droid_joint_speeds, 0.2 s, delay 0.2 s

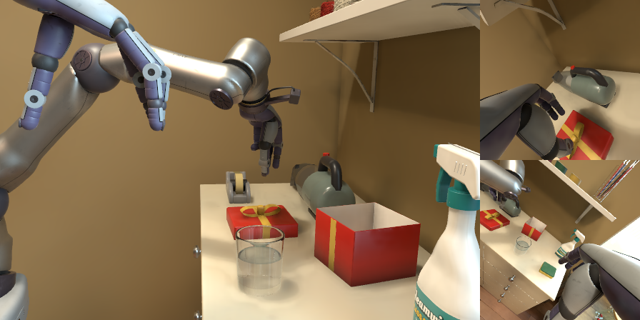R joints -35 -6 99 -33 65 28, 396 -215 304, 0 0 -100, 99 15 0, 106, tips 16 -12 136, 28 115 137, 6 116 138, -18 116 134. L joints -20 42 69 -59 85 104, 622 260 149, 2 4 -100, -31 -95 -4, 46, tips 16 -20 137, 25 -82 138, 5 -82 138, -11 -30 88. Camera 536 -680 354, 2 98 -20, 100 -2 1

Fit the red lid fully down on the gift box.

[0.00, 0.00, 0.00, 0.00, 0.00, 0.00, 0.00, 0.000, 0.000, 0.000, 0.000, 0.000, 0.000, 0.000, 0.000, 0.000, 0.000, 0.000, 0.000, 0.01, 0.03, 0.40, -0.27, 0.09, 0.85, 0.57, 0.000, 0.000, 0.000, 0.000, 0.000, 0.000, 0.000, 0.000, 0.000, 0.000, 0.000, 0.000]
